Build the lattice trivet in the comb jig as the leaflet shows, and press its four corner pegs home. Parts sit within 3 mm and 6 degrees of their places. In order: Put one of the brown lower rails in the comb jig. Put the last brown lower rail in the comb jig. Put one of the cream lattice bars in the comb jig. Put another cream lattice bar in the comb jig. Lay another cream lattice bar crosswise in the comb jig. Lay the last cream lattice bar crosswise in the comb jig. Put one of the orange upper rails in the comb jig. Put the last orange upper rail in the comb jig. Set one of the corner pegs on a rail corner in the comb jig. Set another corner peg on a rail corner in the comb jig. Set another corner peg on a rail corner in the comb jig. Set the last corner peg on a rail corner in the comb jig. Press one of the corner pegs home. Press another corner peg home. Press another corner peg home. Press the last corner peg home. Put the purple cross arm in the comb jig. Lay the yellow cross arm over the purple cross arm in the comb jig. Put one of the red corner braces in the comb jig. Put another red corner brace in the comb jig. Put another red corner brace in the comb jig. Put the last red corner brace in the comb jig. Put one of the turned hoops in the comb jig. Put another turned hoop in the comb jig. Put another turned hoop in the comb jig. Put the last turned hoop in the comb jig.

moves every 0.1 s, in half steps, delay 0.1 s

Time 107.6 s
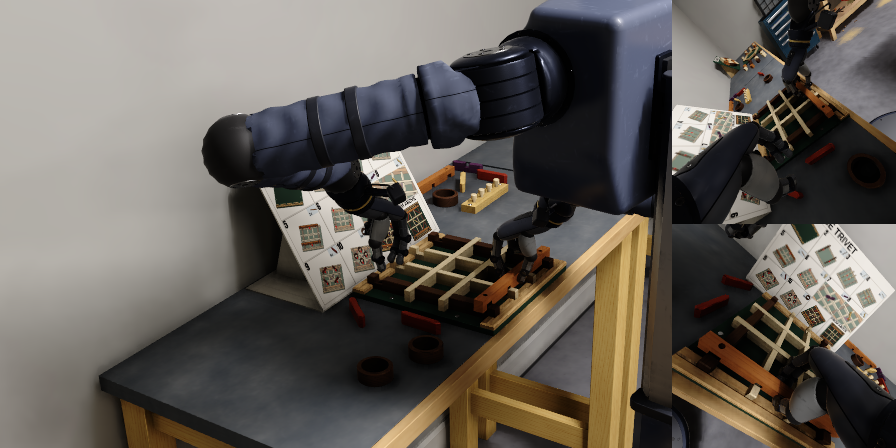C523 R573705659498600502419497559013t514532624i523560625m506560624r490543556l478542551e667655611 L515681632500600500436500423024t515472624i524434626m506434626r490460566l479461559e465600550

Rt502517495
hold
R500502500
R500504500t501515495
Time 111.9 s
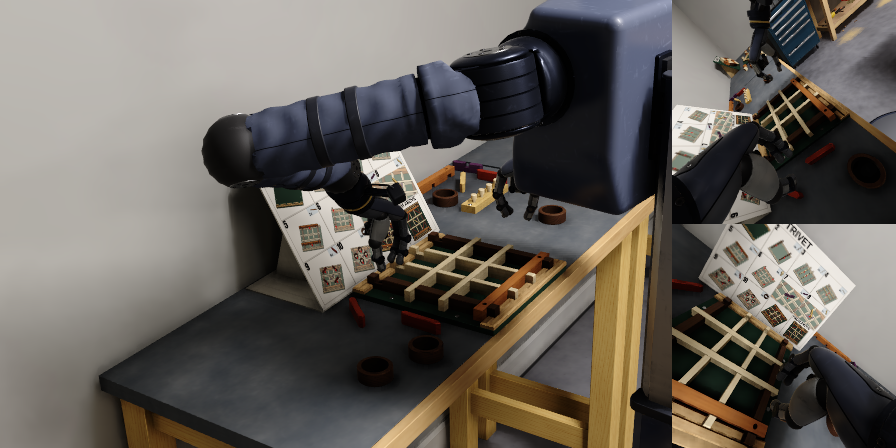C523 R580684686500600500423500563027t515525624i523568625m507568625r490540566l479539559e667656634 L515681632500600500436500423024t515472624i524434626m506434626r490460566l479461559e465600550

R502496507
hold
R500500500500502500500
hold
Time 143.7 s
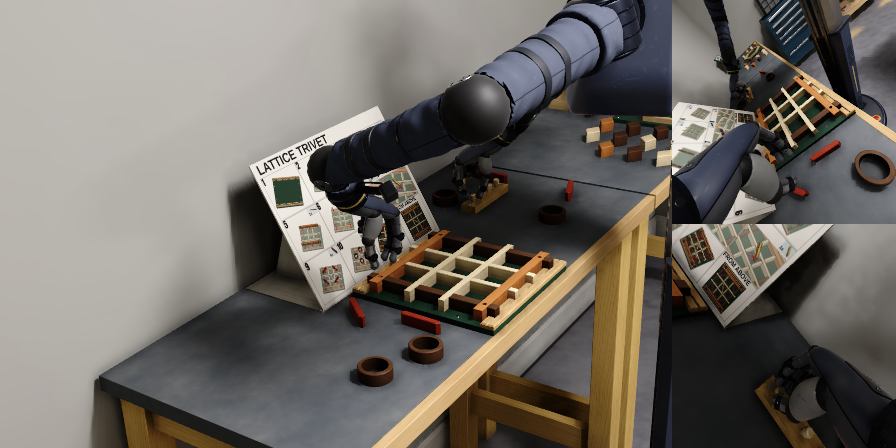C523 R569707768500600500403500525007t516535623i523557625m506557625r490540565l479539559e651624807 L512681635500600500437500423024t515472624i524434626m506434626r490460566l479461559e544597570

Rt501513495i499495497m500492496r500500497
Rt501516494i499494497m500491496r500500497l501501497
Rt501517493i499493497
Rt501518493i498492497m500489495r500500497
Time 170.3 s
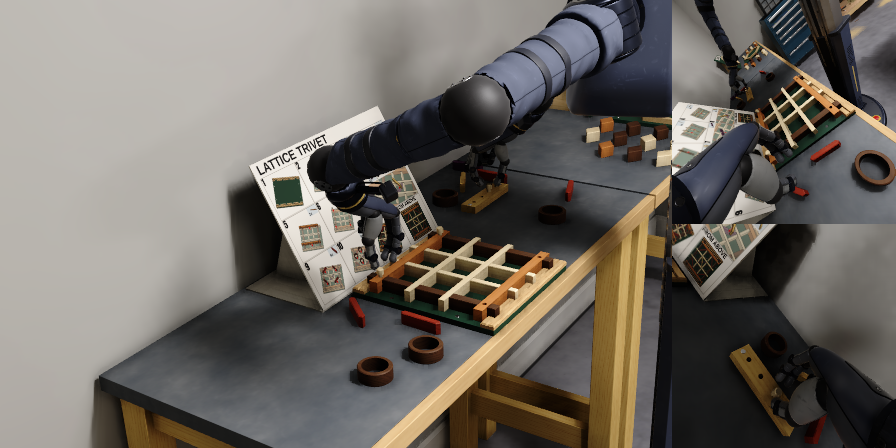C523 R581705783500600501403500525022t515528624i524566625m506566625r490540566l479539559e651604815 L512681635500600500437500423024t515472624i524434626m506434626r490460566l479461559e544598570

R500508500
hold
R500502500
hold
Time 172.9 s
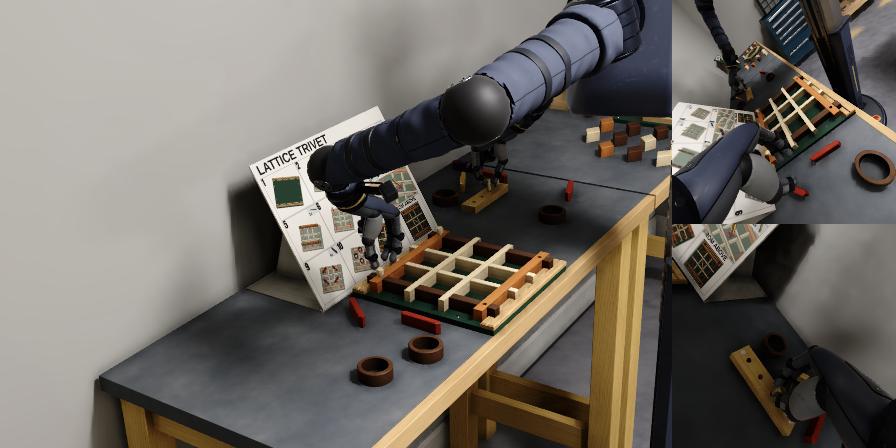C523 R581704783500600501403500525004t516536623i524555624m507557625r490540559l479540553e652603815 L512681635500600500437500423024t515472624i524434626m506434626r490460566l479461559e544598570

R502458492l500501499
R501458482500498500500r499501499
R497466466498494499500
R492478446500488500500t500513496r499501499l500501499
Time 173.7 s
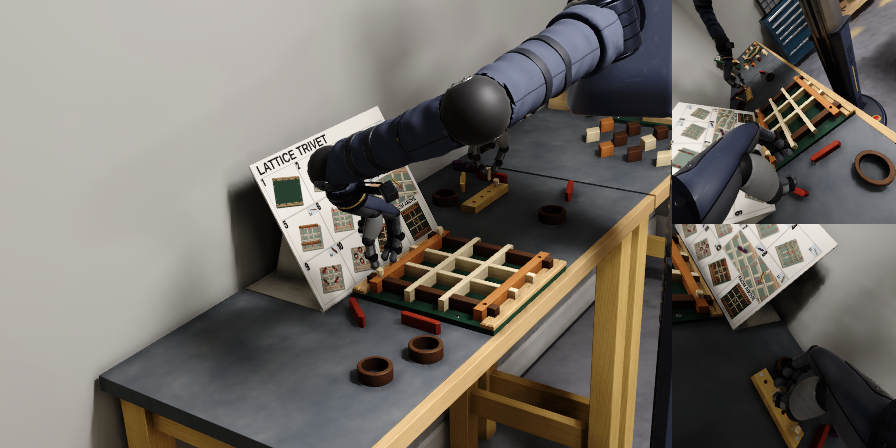C523 R578692766500600500401500513004t515537624i524555624m506557625r490542556l478542551e649604815 L512681635500600500437500423024t515472624i524434626m506434626r490460566l479461559e544598570

R487498411498478499500
R486498413498478499500t500511496r500501500
R486498415500480500500
R484498415500480500500e449558474
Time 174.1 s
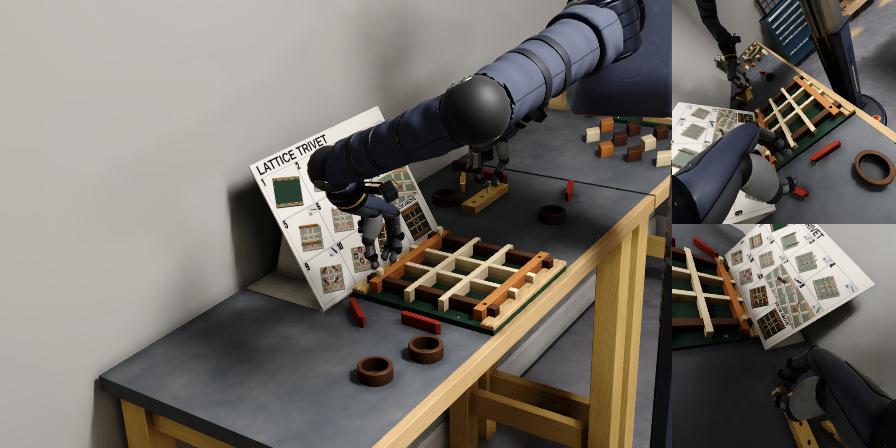C523 R576692748500600500400500498004t516537624i524555624m506557625r490542556l478542551e641617812 L512681635500600500437500423024t515472624i524434626m506434626r490460566l479461559e544598570

R484498415500478500500e444556470
R484500415500478500500e443556464
R484500413500480500500e443556460
R486500413499480502500e442552455
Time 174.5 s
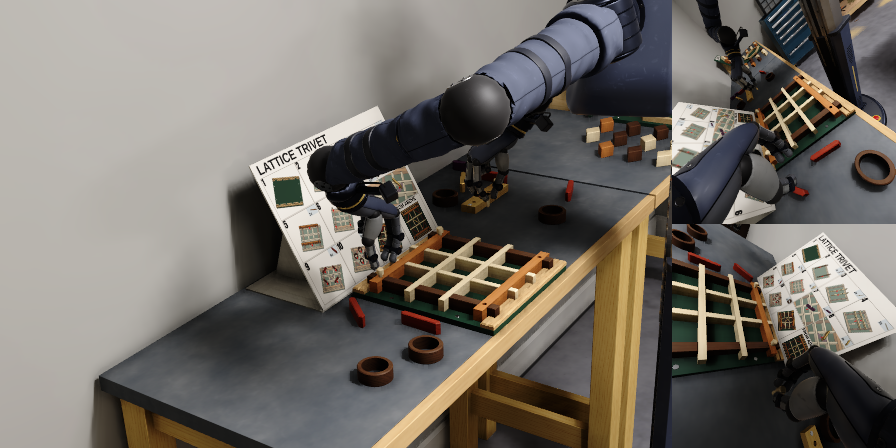C523 R572692729500600500402501482004t515536624i524555624m506557625r490543556l478542551e629631805 L512681635500600500437500423024t515472624i524434626m506434626r490460566l479461559e544597570

R484498415499478502500
R484498415500478500500
R486498415498480499500
R484498415498480499500
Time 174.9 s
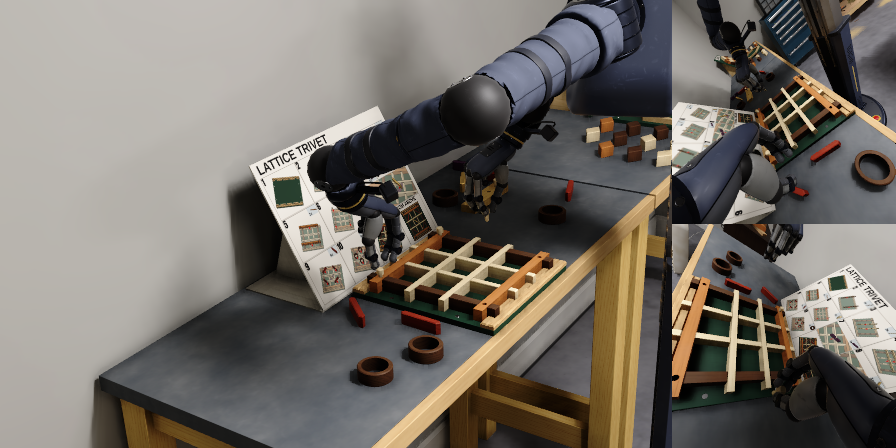C523 R568692708500600500407500464004t515537624i524555624m506557625r490543556l478542551e616642794 L512681635500600500437500423024t515472624i524434626m506434626r490460566l479461559e544597570

R484500415500478500500e438524440
R486500415500478500500e438518438
R486498415500480500500e445516437
R486498415498480499500t499511496e449514434
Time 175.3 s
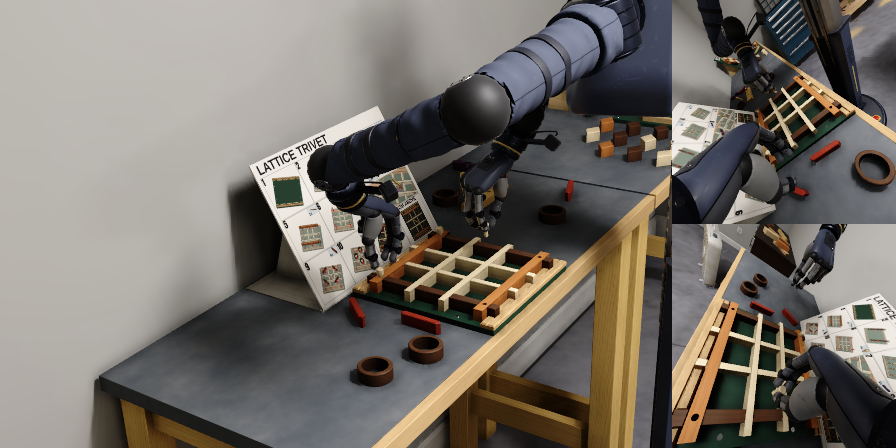C523 R565692689500600500414500449004t515537624i524555624m506557625r490543556l478542551e603648780 L512681635500600500437500423024t515472624i524434626m506434626r490460566l479461559e544597570

R486498415498480501500e451510435
R486498415499478502500t500513495i499494498m500492496
R486498415500478500500t500515494i498493498m500491495
R484498415498480499500t501518493i498492497m500490495
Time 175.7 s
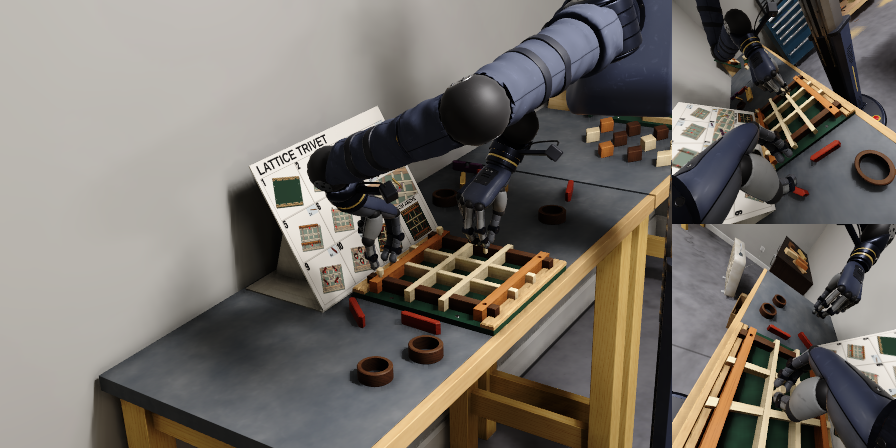C523 R562692669500600500423500436004t515537623i524555624m506557625r490543556l478542551e592650765 L512681635500600500437500423024t515472624i524434626m506434626r490460566l479461559e544597570

R484498415498480499500
R485498417500480500500t501517493m499490495
R487500420499480502500
R488504428498482501500e490500437
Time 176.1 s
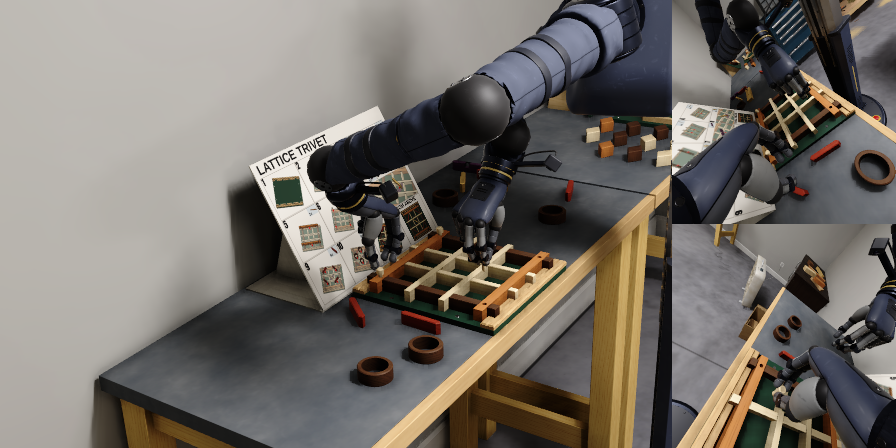C523 R559691650500600500434501425004t515537623i523555624m507557625r490543556l478542551e584649749 L512681635500600500437500423024t515472624i524434626m506434626r490460566l479461559e544597570

R490508445498486499500e503506449
R494514467500492500500e507508467
R497520487e514512485
R501522498t500514495i499494498m500491496e520516495
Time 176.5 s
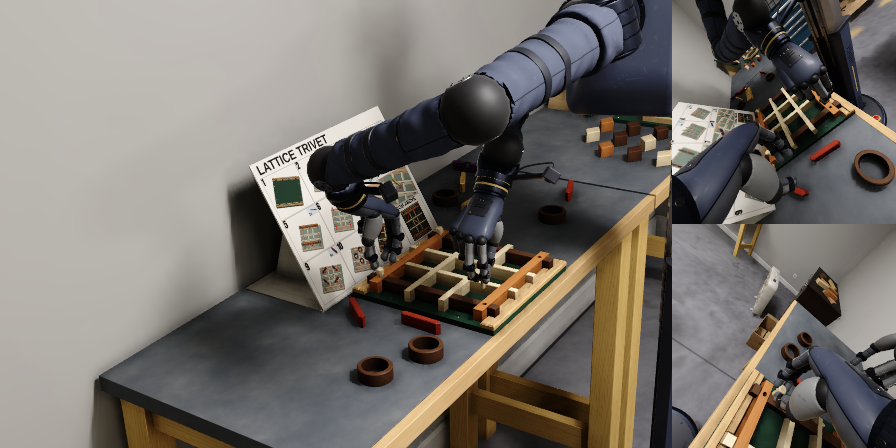C523 R557693638500600500442500418004t515537623i523555624m506557625r490543556l478542551e583650737 L512681635500600500437500423024t515472624i524434626m506434626r490460566l479461559e544597570

R499520502498500501500t500510497i499496499m500493497e521516498
R499518502e517512498
R500512500e509506498
R500506500e502502499
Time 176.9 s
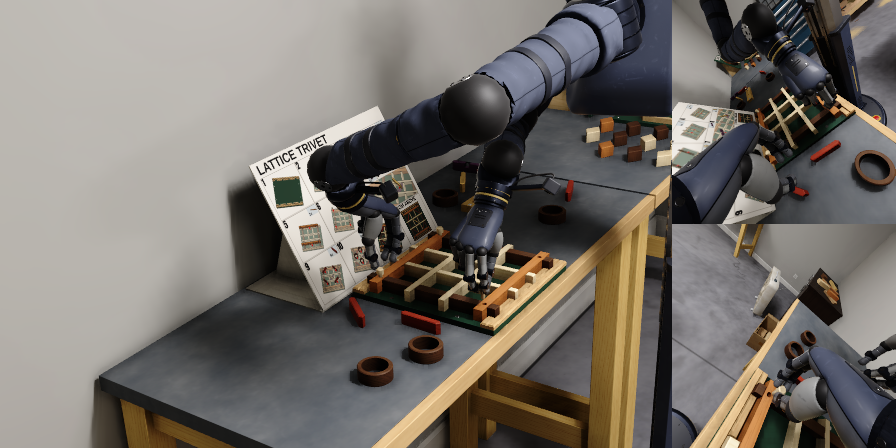C523 R556698637500600500443500418005t515536623i523555625m507557625r490543556l478542551e587653736 L512681635500600500437500423024t515472624i524434626m506434626r490460566l479461559e544597570

Rt500510497i499497498m499494497e501502498
hold
hold
Ri499496499m500493497
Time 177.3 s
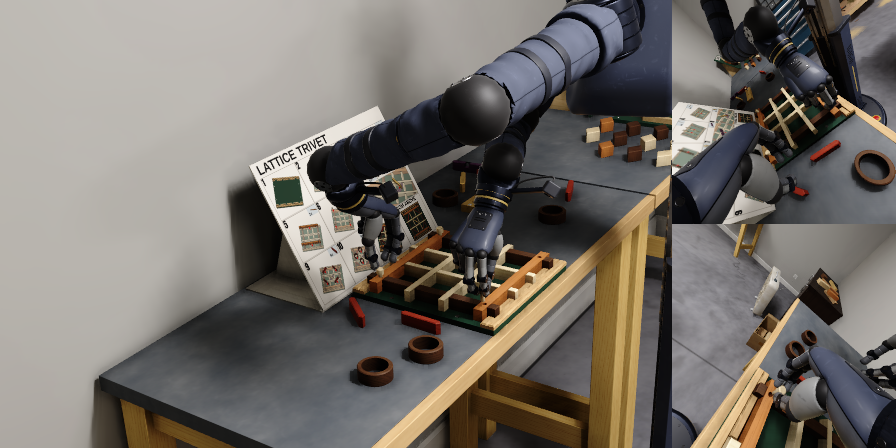C523 R556699637500600499443499418005t515536624i523555624m506557625r490543556l478542551e587653736 L512681635500600500437500423024t515472624i524434626m506434626r490460566l479461559e544597570

R500500500t500512496i499495499
hold
R502500501i499495498
R506500502t500511496
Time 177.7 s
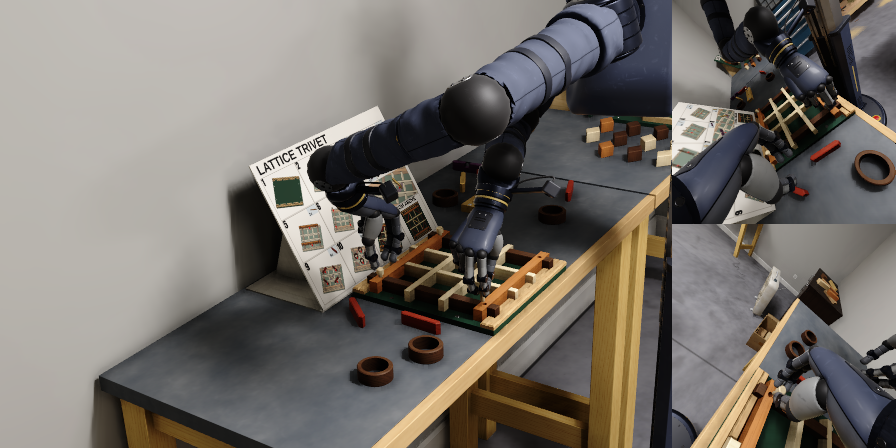C523 R556699637500600499443499418005t515536624i523555625m506557625r490543556l478542551e587653736 L512681635500600500437500423024t515472624i524434626m506434626r490460566l479461559e544597570

R508502502
R504504501
R502504499t500510497i499496499
R501504498
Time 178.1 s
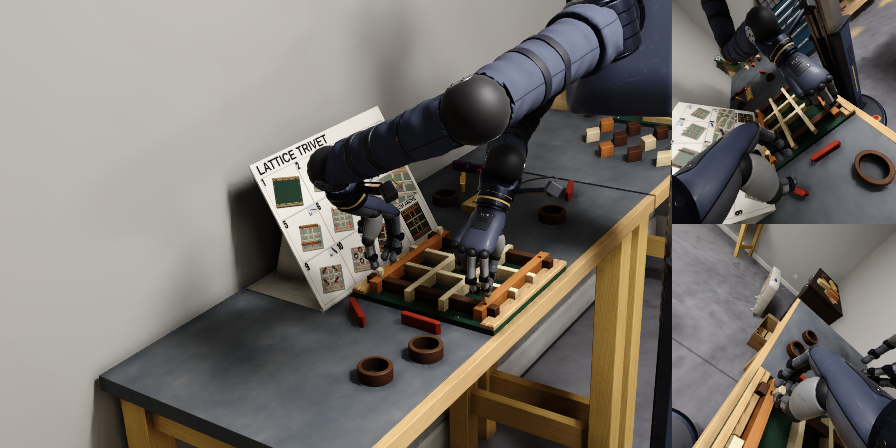C523 R557699638500600499443499418004t515536623i523555624m506557625r490543556l478542551e588654737 L512681635500600500437500423024t515472624i524434626m506434626r490460566l479461559e544597570

R500506500t500511496i499496498
R502506501
R502506501
R500504500
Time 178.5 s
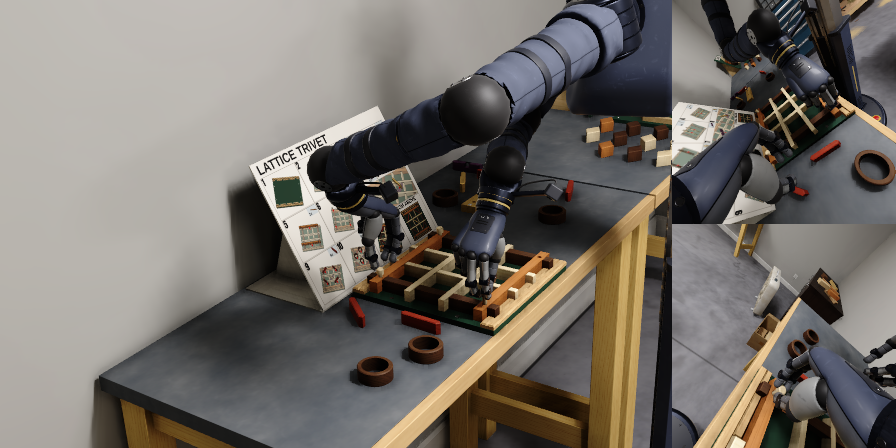C523 R557700637500600499443499418005t515536623i523555624m506557625r490543556l478542551e588654737 L512681635500600500437500423024t515472624i524434626m506434626r490460566l479461559e544597570

R499504502t500512496i499495498m500492496
R502504501
Rt501513496i499494498m499492496
R500502500
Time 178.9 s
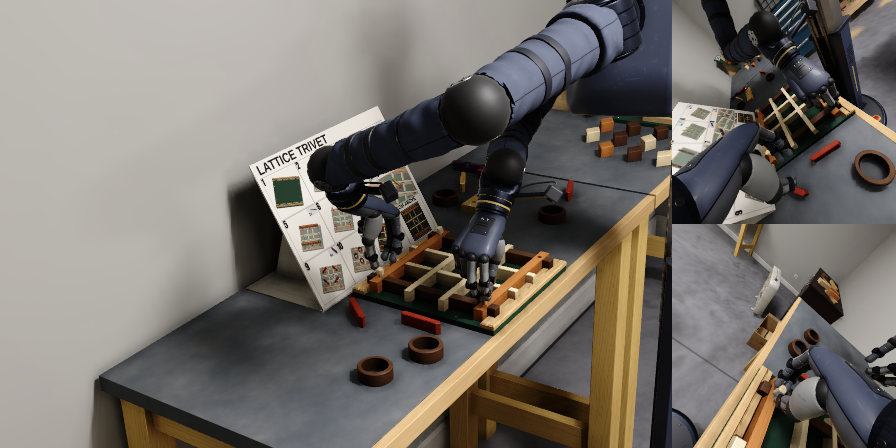C523 R557701637500600499443499418003t515537623i523555624m507556624r490543556l478542551e589654736 L512681635500600500437500423024t515472624i524434626m506434626r490460566l479461559e544597570

hold
hold
R500504500t501511496
R500506500i499496499
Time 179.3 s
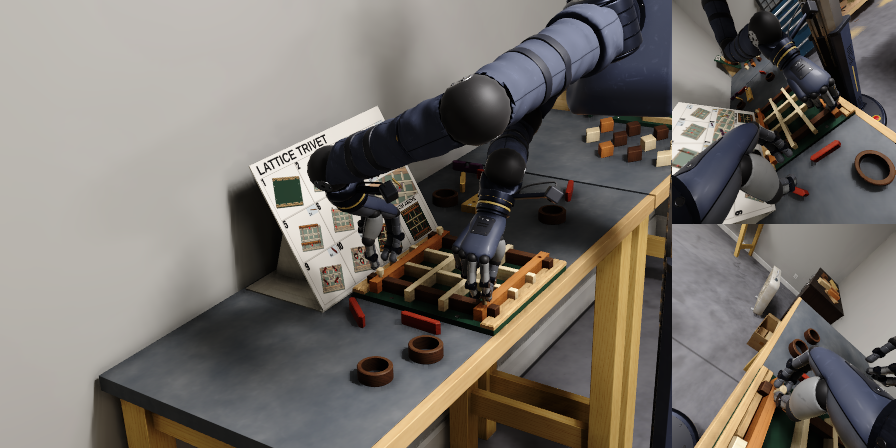C523 R557701637500600499443499418002t515538623i523554624m505556624r490543556l478542551e589654736 L512681635500600500437500423024t515472624i524434626m506434626r490460566l479461559e544597570

R499508502t500512495i499495498
R499510502t500514495i499494498m500491496
R499512502t500515494i498493497m500490495
R500510500t501516494
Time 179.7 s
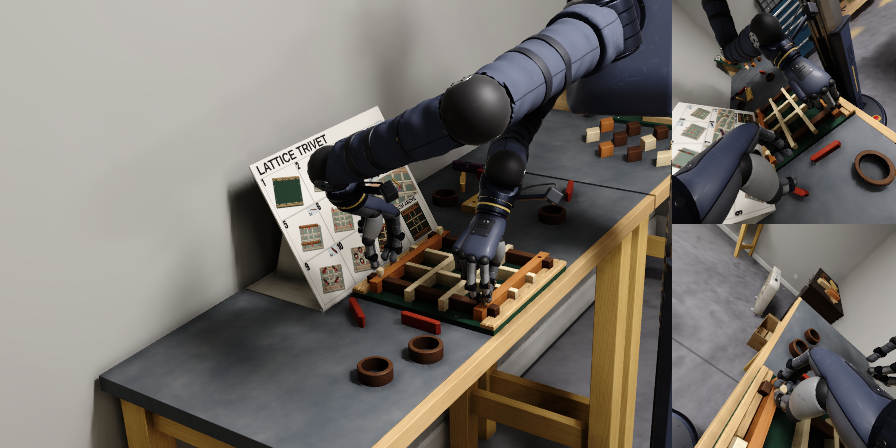C523 R557702637500600499443499418002t515538623i523554624m505556624r490543556l478542551e589654736 L512681635500600500437500423024t515472624i524434626m506434626r490460566l479461559e544597570

Rm500489495
R499506502
hold
R499504502
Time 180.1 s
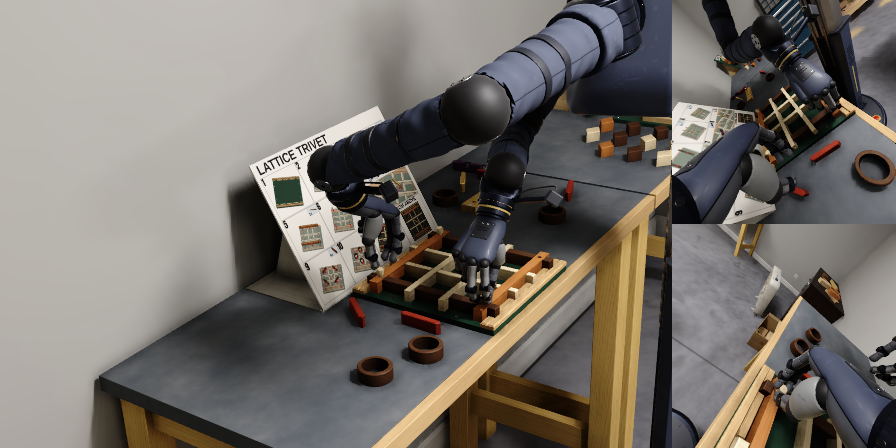C523 R557703637500600499443499418001t515538623i523553624m505556624r490543556l478542551e589654736 L512681635500600500437500423024t515472624i524434626m506434626r490460566l479461559e544597570

Rt500515494i499494498m500490495
hold
Rt500512496i499495499m500492497
R499502502t500505499i500498499m500497499
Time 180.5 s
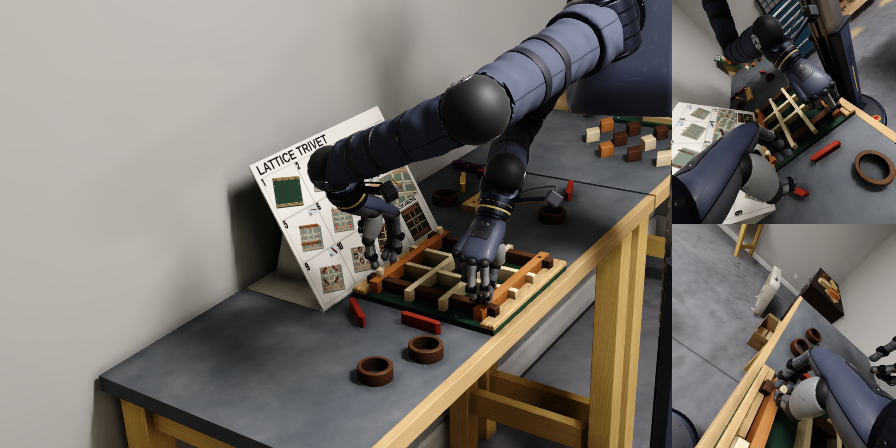C523 R557703637500600499443499418001t515538623i523553624m505556624r490543556l478542551e589655736 L512681635500600500437500423024t515472624i524434626m506434626r490460566l479461559e544597570

R500500500t500499500i500501500m500501500
R500498500t500498500i500502500m500502500
Rt500497500i500503500m500503500
R500494500t500496500i500504500m500504500
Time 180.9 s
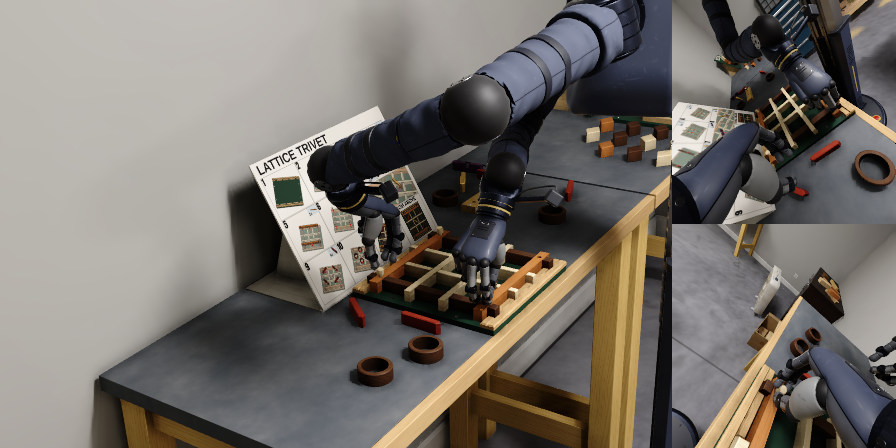C523 R557703637500600499443499418005t515536623i523555624m505557625r490543556l478542551e589655736 L512681635500600500437500423024t515472624i524434626m506434626r490460566l479461559e544597570

R499486502t500493500i500509500m500507500r500499504l500499501
R499474502i500509500l501498505
R500464500t500496501i500506501m501504501r500497504l500499504
R501462504r500499505l500499503
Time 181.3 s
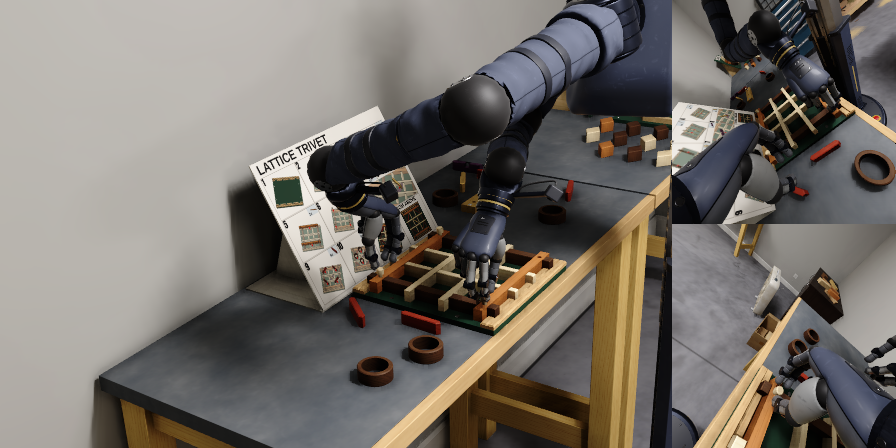C523 R557700637500600499443499418018t515530623i523563624m505564625r490542559l478541552e589654737 L512681635500600500437500423024t515472624i524434626m506434626r490460566l479461559e544597570

R502464515501504498500i500501501r500499505l501498503
R507474537501508498500l501498503
R511486557500512500500
R515496575500518500500r500500502l500500502e524508563
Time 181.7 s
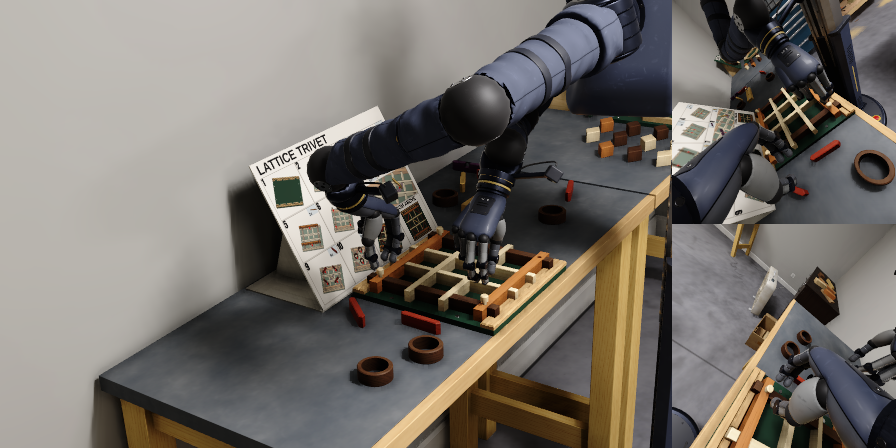C523 R558692641500600499440500420022t515528624i523566626m506565626r490540564l479538557e588654740 L512681635500600500437500423024t515472624i524434626m506434626r490460566l479461559e544597570

R517500583500520500500r500500501
R518502586502518501500
R518500586502520501500l500501501
R517500583500520500500
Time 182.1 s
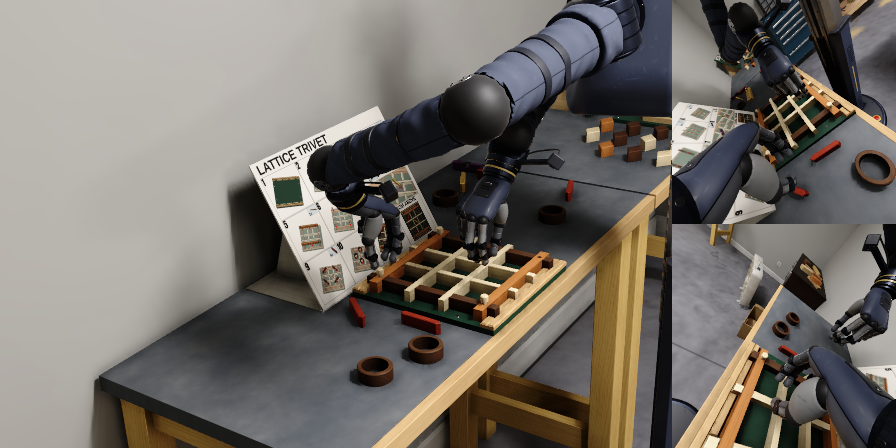C523 R561692659500600499430499429022t515528624i523566626m506565626r490540566l479538559e595655755 L512681635500600500437500423024t515472624i524434626m506434626r490460566l479461559e544597570

R517504583501520498500
R516504585501520498500e544488568
R516502585502518501500
R516502585502518501500
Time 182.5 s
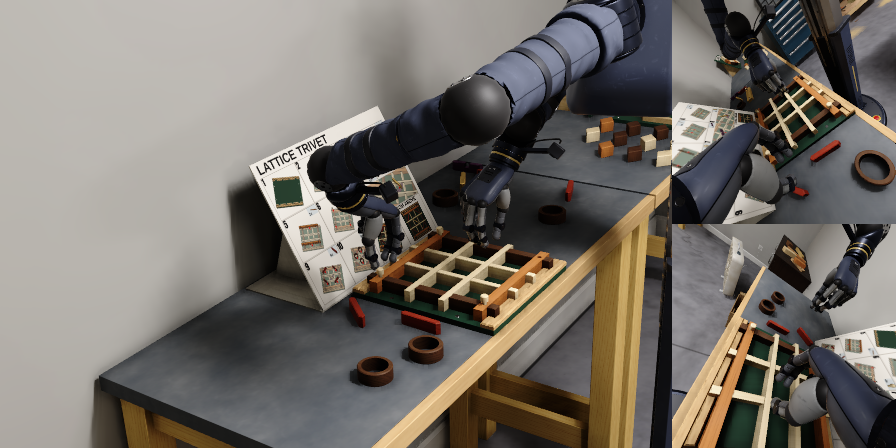C523 R565692678500600499419500441022t515528624i523566626m506565626r490540566l478539560e606655771 L512681635500600500437500423024t515472624i524434626m506434626r490460566l479461559e544597570

R518502586500520500500
R518502586500520500500
R518502586501520498500e552466562
R518502586502520499500e550460559
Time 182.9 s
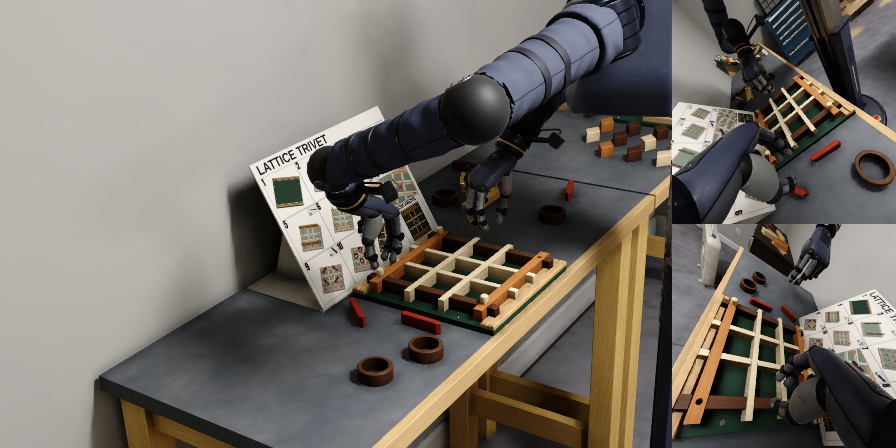C523 R568692697500600499411499453022t515528624i523566626m506565626r490540566l478539560e619650785 L512681635500600500437500423024t515472624i524434626m506434626r490460566l479461559e544597570

R516502585502520501500e556456555
R516502585500520500500e556450553
R519502584500520500500
R519502584500520500500
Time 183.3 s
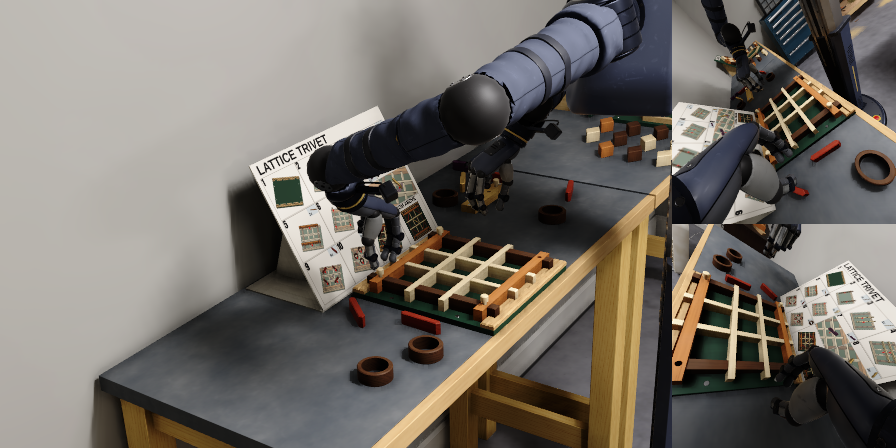C523 R572693717500600500405500468022t515528624i523566626m506565626r490540566l478539560e630640798 L512681635500600500437500423024t515472624i524434626m506434626r490460566l479461559e544597570

R516502585500518500500
R516504587500518500500
R518504586500520500500
R518502586500520500500
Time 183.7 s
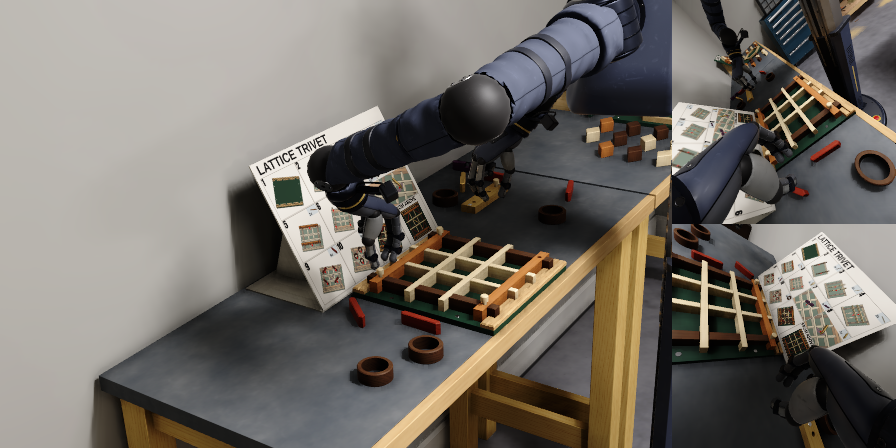C523 R576693736500600499402500482022t515528624i523566626m506565626r490540566l478539560e642626807 L512681635500600500437500423024t515472624i524434626m506434626r490460566l479461559e544597570

R516500585502520501500
R516502585502520499500
R516504585501520498500
R516504585500520500500
